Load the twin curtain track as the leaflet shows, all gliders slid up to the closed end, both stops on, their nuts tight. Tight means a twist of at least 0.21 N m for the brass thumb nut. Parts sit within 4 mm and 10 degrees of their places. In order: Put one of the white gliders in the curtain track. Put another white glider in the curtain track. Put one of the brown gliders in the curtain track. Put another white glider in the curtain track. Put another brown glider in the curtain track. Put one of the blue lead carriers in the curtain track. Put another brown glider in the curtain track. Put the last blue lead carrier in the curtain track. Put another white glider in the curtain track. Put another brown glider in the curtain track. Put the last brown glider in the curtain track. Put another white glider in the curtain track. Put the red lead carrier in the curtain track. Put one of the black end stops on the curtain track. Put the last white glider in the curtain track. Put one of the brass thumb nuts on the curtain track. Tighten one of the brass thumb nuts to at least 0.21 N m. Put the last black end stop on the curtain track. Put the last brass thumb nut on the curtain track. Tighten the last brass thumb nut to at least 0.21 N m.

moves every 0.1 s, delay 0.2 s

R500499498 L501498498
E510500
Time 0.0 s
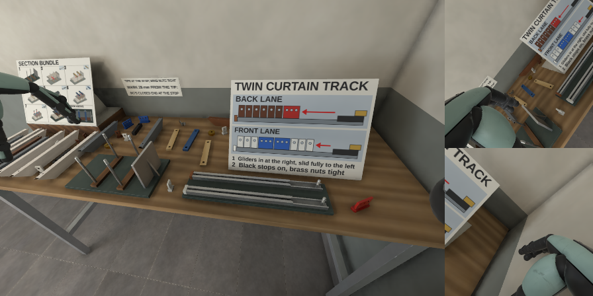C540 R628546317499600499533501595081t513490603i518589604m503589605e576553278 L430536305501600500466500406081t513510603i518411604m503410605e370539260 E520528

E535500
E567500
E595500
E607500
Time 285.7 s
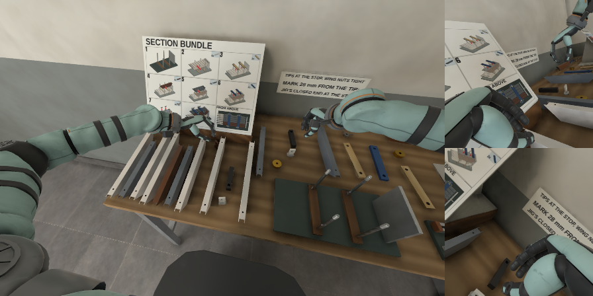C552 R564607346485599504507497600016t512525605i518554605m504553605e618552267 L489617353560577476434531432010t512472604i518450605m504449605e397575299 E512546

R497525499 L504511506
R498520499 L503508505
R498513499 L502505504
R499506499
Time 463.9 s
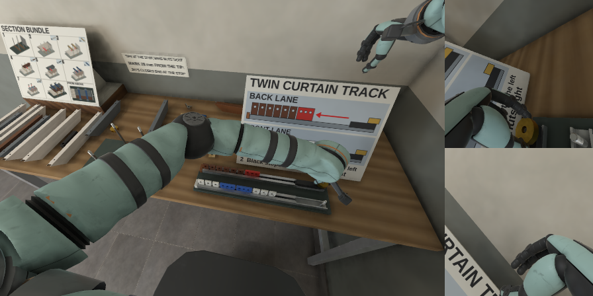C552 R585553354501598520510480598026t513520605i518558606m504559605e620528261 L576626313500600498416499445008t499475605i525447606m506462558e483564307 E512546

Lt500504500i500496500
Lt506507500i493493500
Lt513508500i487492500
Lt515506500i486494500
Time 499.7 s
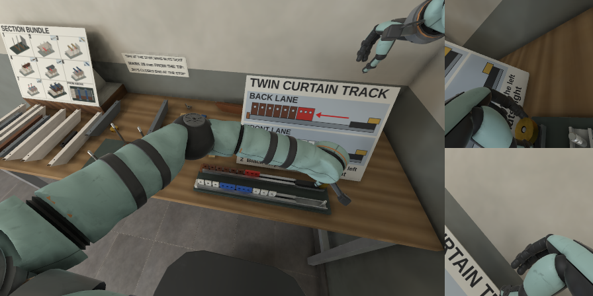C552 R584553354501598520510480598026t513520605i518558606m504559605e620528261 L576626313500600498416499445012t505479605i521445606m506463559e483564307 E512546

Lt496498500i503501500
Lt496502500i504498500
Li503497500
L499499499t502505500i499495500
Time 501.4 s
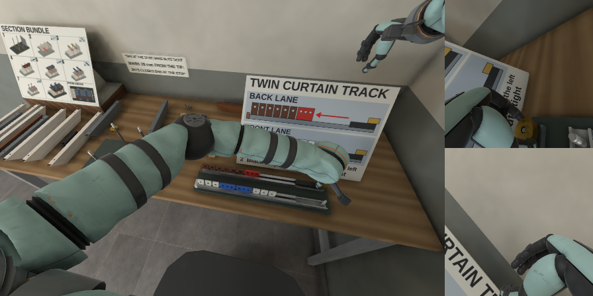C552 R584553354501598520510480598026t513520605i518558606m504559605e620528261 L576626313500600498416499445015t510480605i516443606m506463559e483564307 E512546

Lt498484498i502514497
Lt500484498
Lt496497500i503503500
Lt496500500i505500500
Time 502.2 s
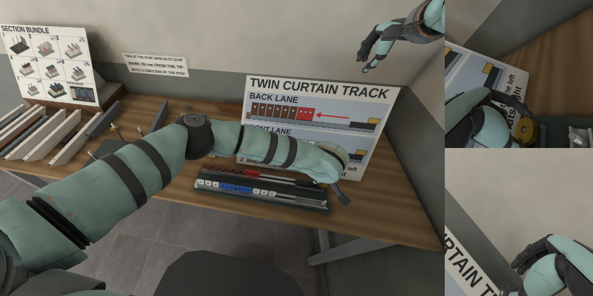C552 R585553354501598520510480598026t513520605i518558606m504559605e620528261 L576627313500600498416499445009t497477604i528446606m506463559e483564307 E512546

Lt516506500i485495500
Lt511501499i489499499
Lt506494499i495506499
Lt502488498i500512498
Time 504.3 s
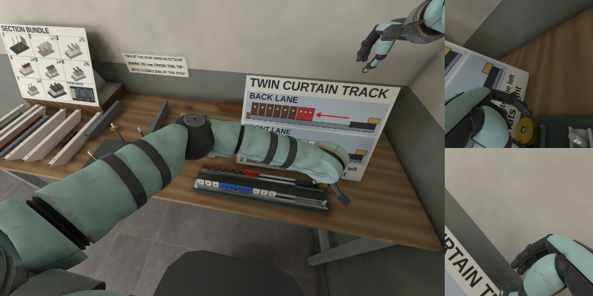C552 R585553354501598520510480598026t513520605i518558606m504559605e620528261 L576627313500600498416499445014t498479605i526443605m506463559e483564307 E512546

Lt508497499i493503500
Lt503490499i498510499
Lt501487498i501514498
Lt498488498i502513498
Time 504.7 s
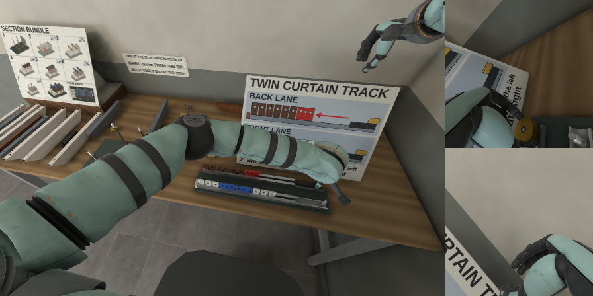C552 R585553354501598520510480598026t513520605i518558606m504559605e620528261 L576627313500600498416499445018t513482604i513440605m506463559e483564307 E512546

Lt497489498
Li503512497
L498499499t496488498i504513497
Lt495487497i505513496
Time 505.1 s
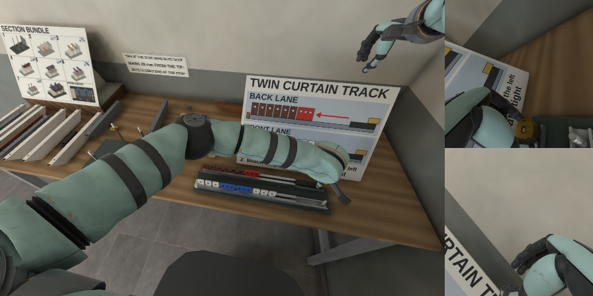C552 R585553354501598520510480598026t513520605i518558606m504559605e620528261 L576626313500600498416499445015t513480605i513442606m506463559e483564307 E512546

Lt494486497i505514496
Lt494485498i504515496
Lt494484498
Li500515496
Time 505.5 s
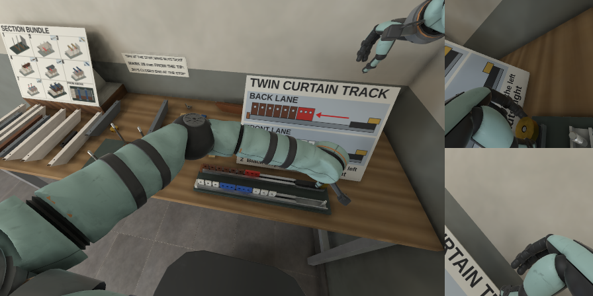C552 R584553354501598520510480598026t513520605i518558606m504559605e620528261 L576627313500600498417499445014t510480605i520443606m506463559e483564307 E512546

Lt491496499i503501500
Lt490499499i505498500
Lt491500498i504496500
L499498501t499502499i500495500
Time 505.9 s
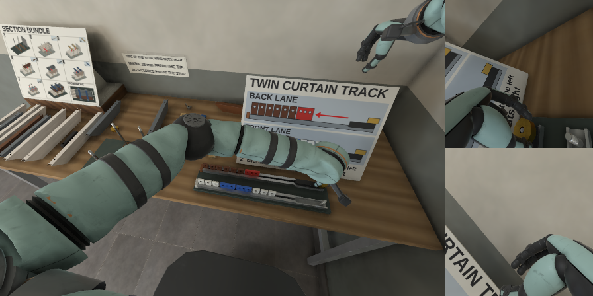C552 R584553355501598520510480598026t513520605i518558606m504559605e620528261 L576627313500600498416499445010t500478605i527447605m506463559e483564308 E512546

Lt507506500i493493500
Lt513508500i486493500
Lt515506500i485495500
Lt510500500i490501500
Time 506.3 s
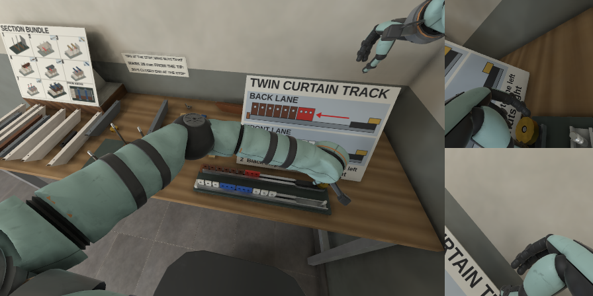C552 R585553354501598520510480598026t513520605i518558606m504559605e620528261 L576626313500600498416499445018t503482605i522440605m506463559e483564307 E512546

Lt506493499i497508499
Lt502487498i501513498
Lt498487498i502513498
hold
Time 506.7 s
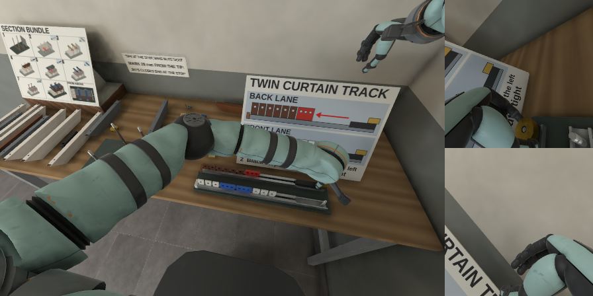C552 R584553354501598520510480598026t513520605i518558606m504559605e620528261 L576626313500600498416499445015t513480604i513443605m506463559e483564307 E512546

Lt497489497i502512497
Lt497488498i504512497
Lt496487497i505513496
Lt494486498i505513497
Lt494485498i504514497
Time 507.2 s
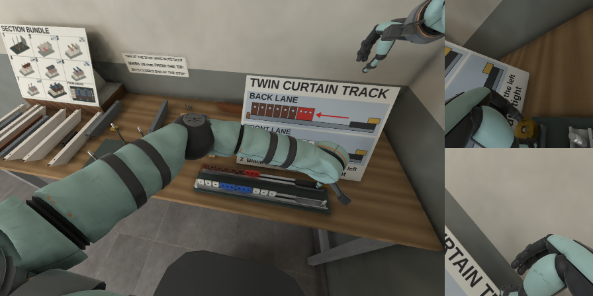C552 R585553354501598520510480598026t513520605i518558606m504559605e620528261 L576626313500600499416499445014t512480605i515443606m506463559e483564307 E512546

Lt494484498i503514497
Lt494484497i501515496
Lt491495499i504503500
Lt490497499i504499500
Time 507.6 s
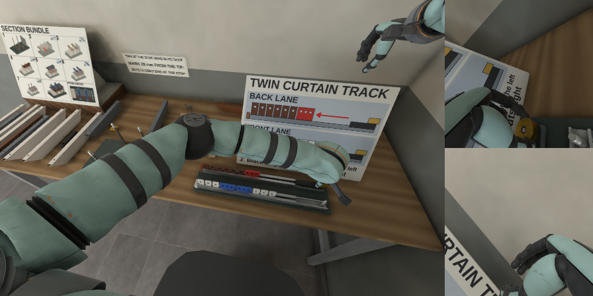C552 R585553354501598520510480598026t513520605i518558606m504559605e620528261 L576626312500600498416499445012t508479606i522446606m506463559e484564307 E512546

Lt490499499i505497500
Lt496500499i502496500
Lt504505500i496494500
Lt511507500i488493500
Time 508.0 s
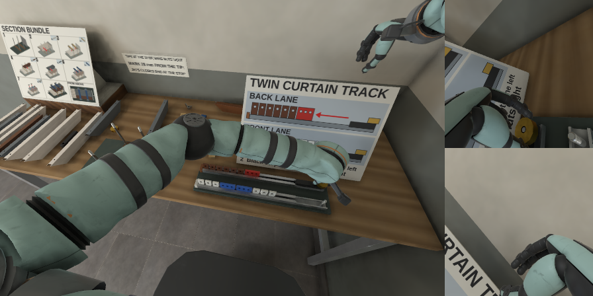C552 R584553355501598520510480598026t513520605i518558606m504559605e620528261 L576627313500600498416499445010t497477605i528446606m506463559e483564307 E512546

Lt515507500i485494500
Lt512503499i488498499
Lt507496499i494505499
Lt503489498i499511498
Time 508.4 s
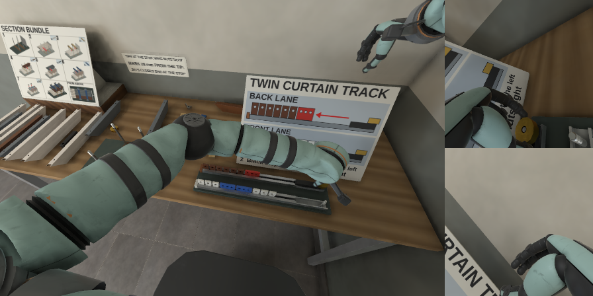C552 R585553354501598520510480598026t513520605i518558606m504559605e620528261 L576626313500600499416499445019t507483605i518439606m506463559e483564307 E512546

Lt501486498i501514498
Lt498489498i502512498
Lt497489498
Lt497488497i504512497
Lt496488498i505512497
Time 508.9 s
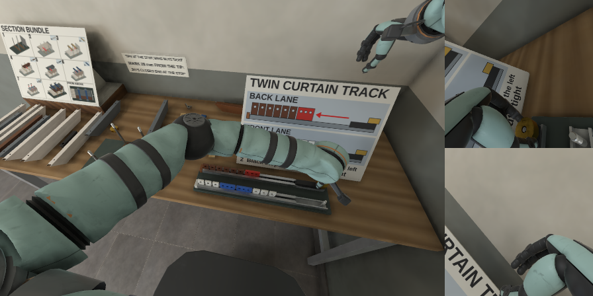C552 R584553354501598520510480598026t513520605i518558606m504559605e620528261 L576626313500600498416499445015t512480605i512443606m506463559e483564307 E512546

Lt495487498i505513497
Lt494486498i504513497
Lt494485497i503514496
Lt494484497i502515496
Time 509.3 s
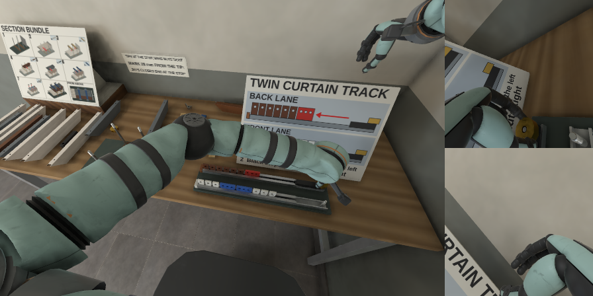C552 R585553354501598520510480598026t513520605i518558606m504559605e620528261 L576626313500600498416499445014t511480605i518443606m506463559e483564307 E512546

Lt495484497
Lt490496499i504501500
Lt489499499i505497500
hold
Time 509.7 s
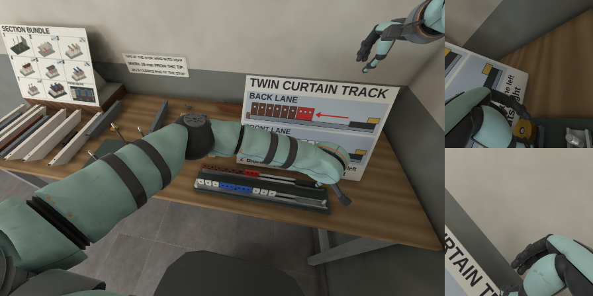C552 R584553355501598520510480598026t513520605i518558606m504559605e620528261 L576626313500600498416499445010t505479606i525448605m506463559e484564308 E512546

Lt500503499i499494500
Lt509506499i492493500
Lt515507499i486493500
Lt514506500i486496500
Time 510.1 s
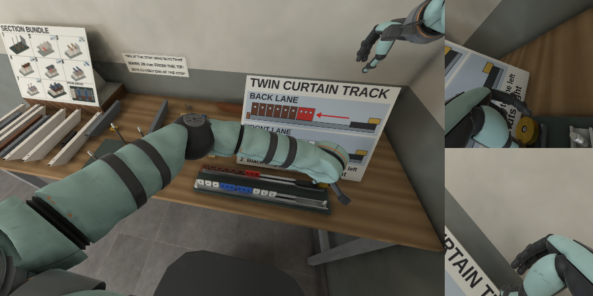C552 R585553354501598520510480598026t513520605i518558606m504559605e620528260 L576627313500600498416499445015t500480605i525442605m506463559e483564307 E512546

Lt509499500i492502500
Lt504492499i497509499
Lt502486498i501514498
Lt498488498i502513498
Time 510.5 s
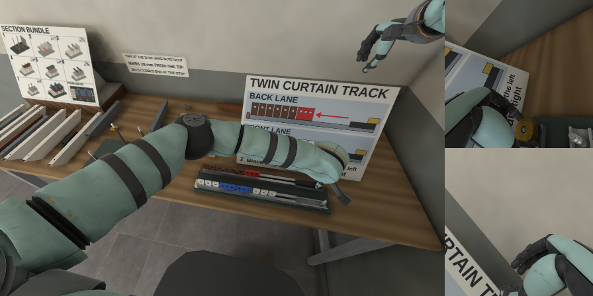C552 R585553354501598520510480598026t513520605i518558606m504559605e620528261 L576626313500600498416499445019t513483605i512440605m506463559e483564307 E512546

hold
Lt497489498i503512497
Lt496488497i504512496
Lt496487497i505513496
Lt495486498i505513497
Lt494485498i504514497
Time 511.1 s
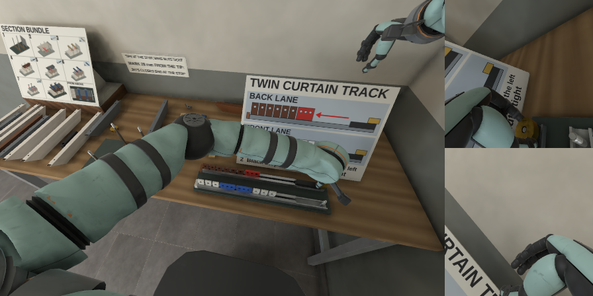C552 R585553354501598520510480598026t513520605i518558606m504559605e620528261 L576626313500600499416499445014t512480605i514443606m506463559e483564307 E512546

Lt493484498
Li500515496
Lt497487498i499510497
Lt495492499i501504499
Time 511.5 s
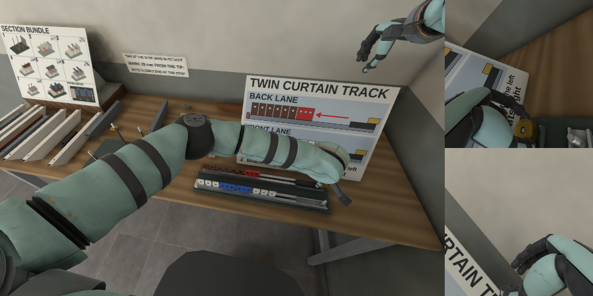C552 R585553355501598520510480598026t513520605i518558606m504559605e620528261 L576626312500600498416499445011t507478606i523447606m506463559e484564308 E512546

Lt490498498i504498500
Lt489499498i505496500
Lt494501498i501494500
Lt504505499i494493500
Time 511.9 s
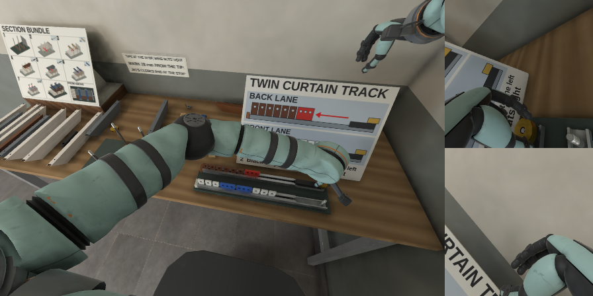C552 R584553355501598520510480598026t513520605i518558606m504559605e620528261 L576626313500600498416499445011t501479606i527448605m506463559e483564307 E512546

Lt512507500i488493500
Lt514506500i487495500
Lt499499500i501500500
Lt503500500i497499500m500500502
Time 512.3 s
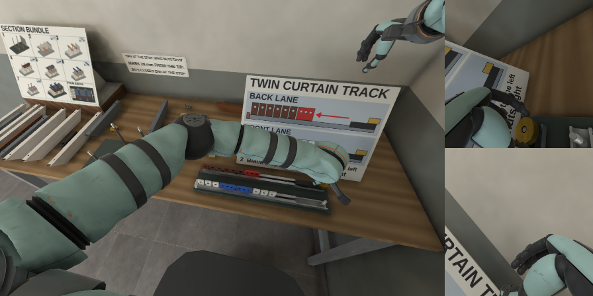C552 R585553354501598520510480598026t513520605i518558606m504559605e620528261 L576626313500600498416499445017t503481604i522440605m506463559e483564307 E512546

Lt504501500i497498500m499501503
Lt507501500i495499500
Lt504503500i497497500
Li498498500
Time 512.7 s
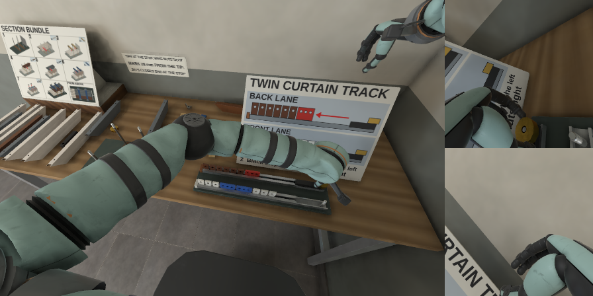C552 R585553354501598520510480598026t513520605i518558606m504559605e620528261 L576626313500600498416499445020t511484605i515438606m505463562e483564307 E512546

L499499499t500502500
hold
L498499499
L498499499
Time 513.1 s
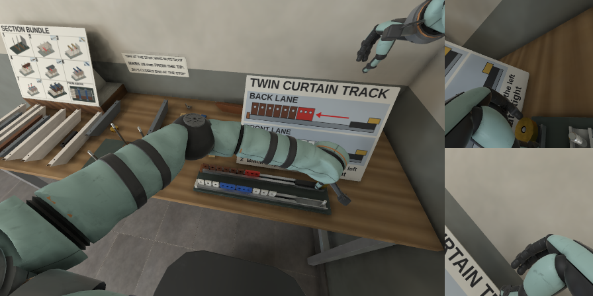C552 R585553354501598520510480598026t513520605i518558606m504559605e620528261 L576627313500600498416499445023t513486605i513436606m505464562e483564307 E512546

hold
L499499499
hold
L499500499
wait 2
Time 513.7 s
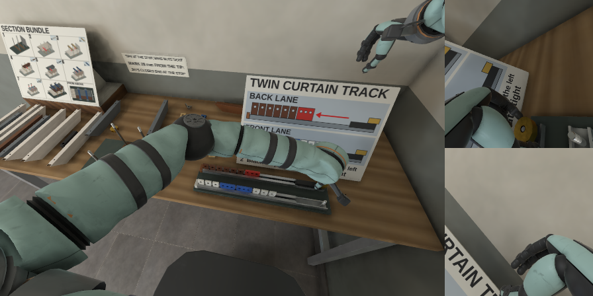C552 R584553354501598520510480598026t513520605i518558606m504559605e620528261 L576627313500600498416499445024t513486605i513436605m505464562e483565307 E512546

hold
L499499499
hold
L498499500
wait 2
L499498499
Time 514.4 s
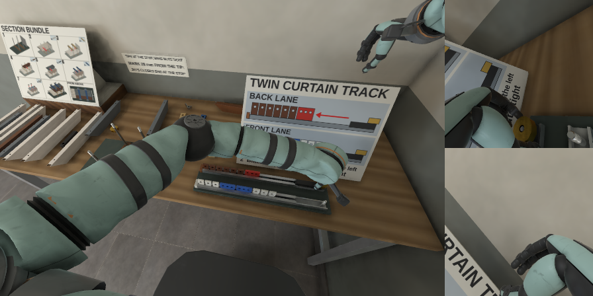C552 R584553354501598520510480598026t513520605i518558606m504559605e620528261 L576628313500600498416499445024t513486605i513436605m505464562e483565307 E512546

L499497499
L499496499
L499496499
L499496499
L498496499
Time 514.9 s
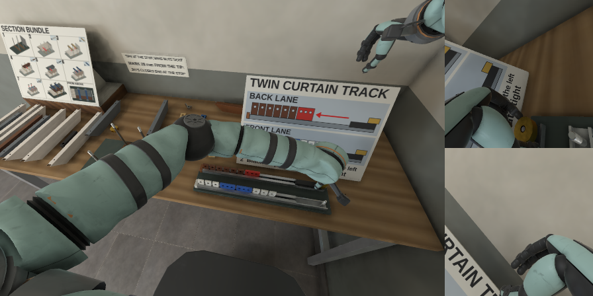C552 R584553354501598520510480598026t513520605i518558606m504559605e620528261 L576627313500600498416499445024t513486605i513436605m505464562e483565307 E512546

hold
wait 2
Lt500494500i500505500
hold
Lt500494500i500506500
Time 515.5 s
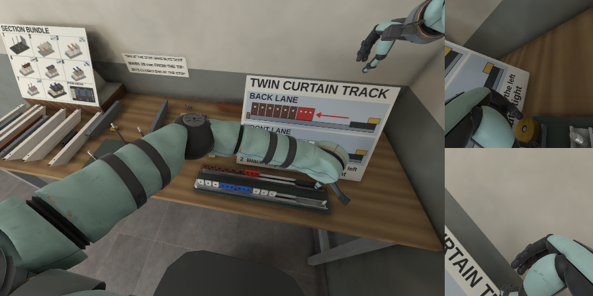C552 R584553354501598520510480598026t513520605i518558606m504559605e620528261 L576626313500600498416499445024t513486605i513436605m505464562e483564307 E512546

L499498499t500495500i500506500
Lt500500499i500506500
Lt500497499i500503499
Lt501492498i501507498m500500499
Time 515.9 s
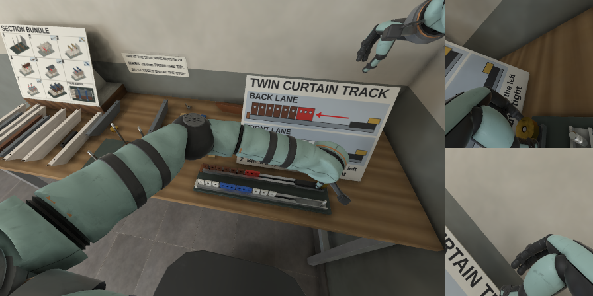C552 R585553354501598520510480598026t513520605i518558606m504559605e620528261 L576626313500600498416499445016t513481605i513442606m505464562e483564307 E512546

Lt501487498i501511497m501500497
Lt501486497i501512497
Lm500500497
Lm500500497
hold
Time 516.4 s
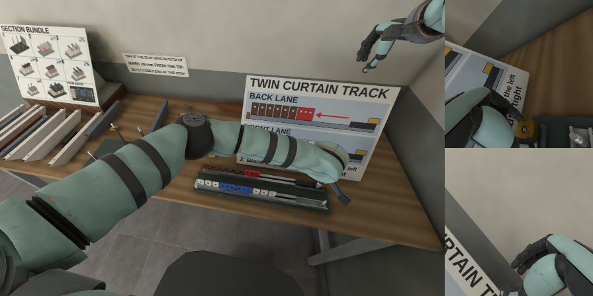C552 R584553354501598520510480598026t513520605i518558606m504559605e620528261 L576626313500600498416499445014t513480604i513443605m505464558e483564307 E512546

Lm500500497
hold
hold
Lm500500498
hold
hold
Lm500499499
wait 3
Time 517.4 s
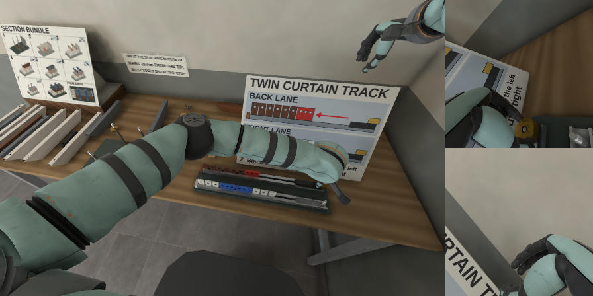C552 R585553354501598520510480598026t513520605i518558606m504559605e620528261 L576626313500600498416499445014t513480604i512443605m505463553e483564307 E512546

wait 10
L499498499500503500500
L499498499500510499500
L499498499500514499500
L499498499500515500500
L498498499500515500500
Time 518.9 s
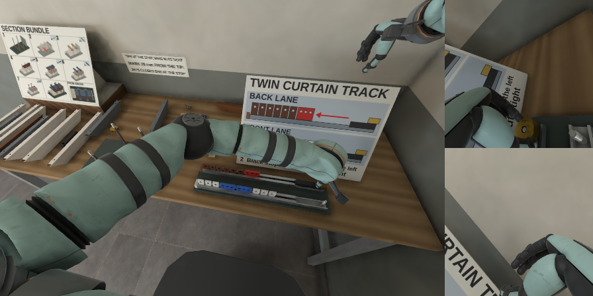C552 R585553354501598520510480598026t513520605i518558606m504559605e620528261 L576626313500600498411500454014t514480605i512443605m505463553e482565308 E512546

L498498499500515500500
L499498498500516500500t496488497m500499499
L499498498500516500500
L498498499500515499500
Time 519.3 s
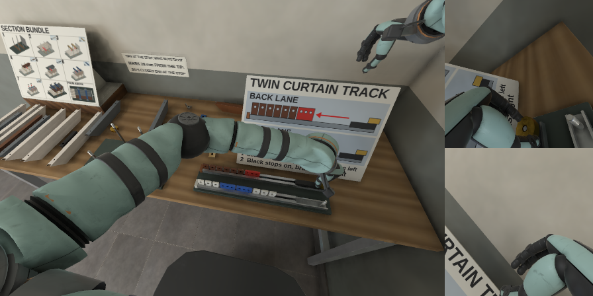C552 R585553354501598520510480598026t513520605i518558606m504559605e620528260 L576626313500600499404499472014t517479604i512442605m505463553e481565308 E512546

L498499499500513499500t493488497
L499499498500510500500
L499498498500507500500
L499498498500506500500t491488497i503513496
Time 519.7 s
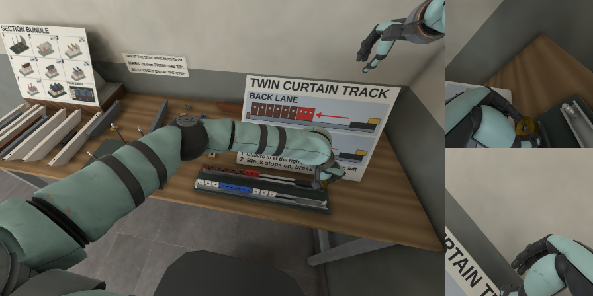C552 R585553354501598520510480598026t513520605i518558606m504559605e620528260 L576626313500600499400500495015t518479604i512442605m505462552e480567308 E512546

L499499499500506500500
L498499500500505500500
L497498501500505500500
L497498501500505500500
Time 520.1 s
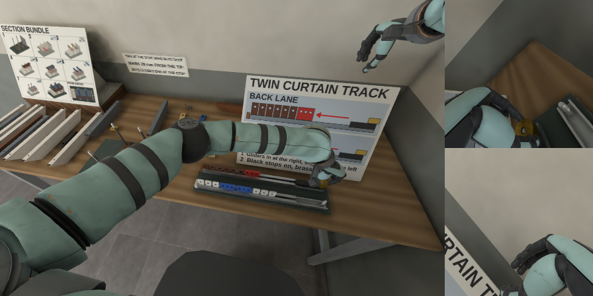C552 R585553354501598520510480598026t513520605i518558606m504559605e620528261 L576626312500600498400500503014t516480605i513443605m505462552e481568308 E512546

L498499501501505500500
L498498501501508500500
L497498501500512500500
L498499501500514500500
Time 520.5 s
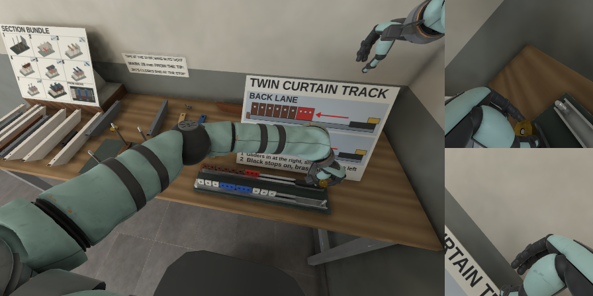C552 R584553355501598520510480598026t513520605i518558606m504559605e620528261 L576626312500600499401500512014t516479605i514444605m505462552e481570307 E512546

L499498501500512500500
hold
hold
hold
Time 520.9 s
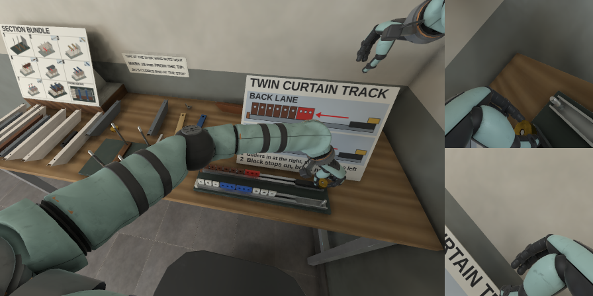C552 R585553355501598520510480598026t513520605i518558606m504559605e620528261 L576626312499600498404500529013t517479605i514444605m505462552e484571305 E512546

L499499499500500500500t495494499i500506499
Lt499500500i500501500
Lt500501500i500499500
Lt500501500i500498500
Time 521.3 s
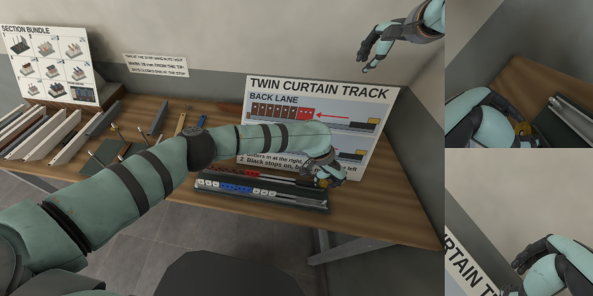C552 R585553355501598520510480598026t513520605i518558606m504559605e620528261 L576626311499600498404500529014t517480605i513444605m505462552e484571305 E512546

L498498500t499502500i500497500
L498498500t499503500i500497500
hold
hold
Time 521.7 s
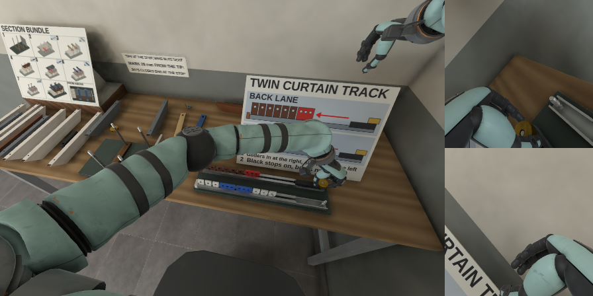C552 R585553354501598520510480598026t513520605i518558606m504559605e620528261 L575626311499600498404500529017t518482605i513442605m505462552e484571305 E512546

hold
Lt498501499i500499500m500501504
Lt497501500i500498501m500502506
Lt497500500m500501507
Lm500500506
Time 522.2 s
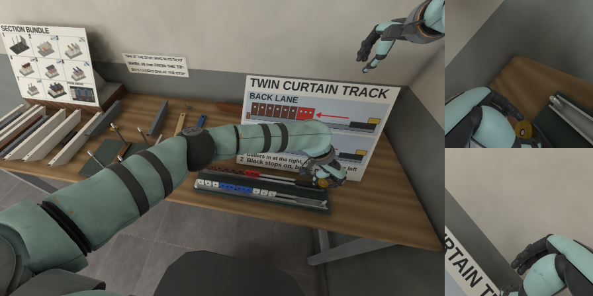C552 R585553354501598520510480598026t513520605i518558606m504559605e620528261 L575626311499600498404500529020t516484604i513440605m505463554e484571305 E512546

Lt498500500
hold
Lm500500501
hold
hold
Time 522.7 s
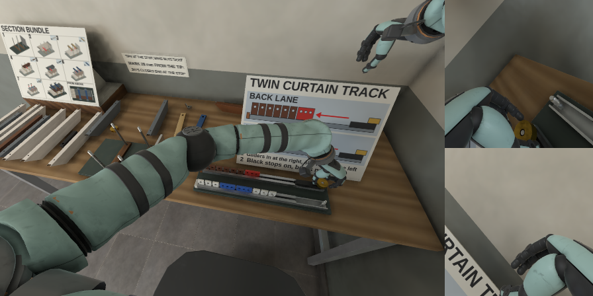C552 R585553354501598520510480598026t513520605i518558606m504559605e620528261 L575626311499600498404500529021t513484605i513438606m505463562e484571305 E512546

hold
hold
L498498498
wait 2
L498498499500498500500
L498498500500487500500
L497498500500475500500
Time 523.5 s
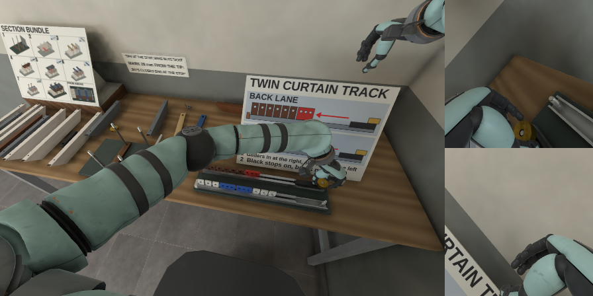C552 R585553354501598520510480598026t513520605i518558606m504559605e620528261 L575626311499600498404500528021t513484605i513438606m505463562e483571305 E512546

L496498500500471500500
L496499499500470500500
L497498499500469500500
L497498499500469500500i499501499
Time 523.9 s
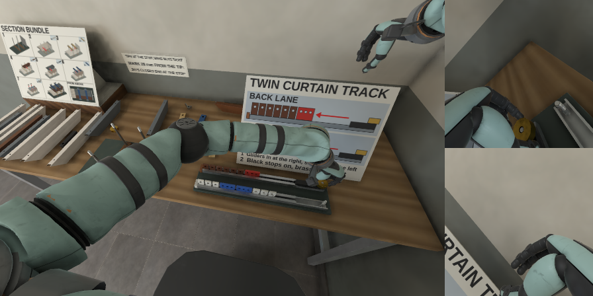C552 R584553354501598520510480598026t513520605i518558606m504559605e620528261 L575626312500600498400499499021t513484605i513438606m505463562e480568308 E512546

L497499500500469500500
L498499500500469500500
L498498499501472500500i500503499
L498498498501482500500i500504500
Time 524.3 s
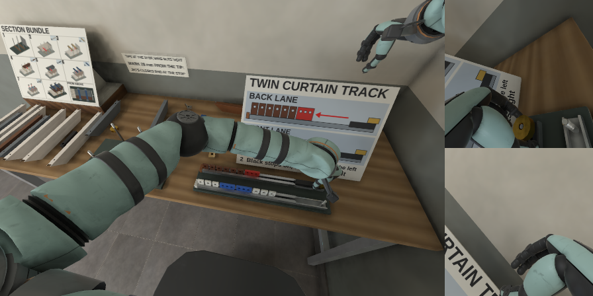C552 R584553354501598520510480598026t513520605i518558606m504559605e619528261 L574626312501600498411499454022t513484605i513435605m505463562e480564309 E512546

L498498499
Li500505500
Li500506499
hold
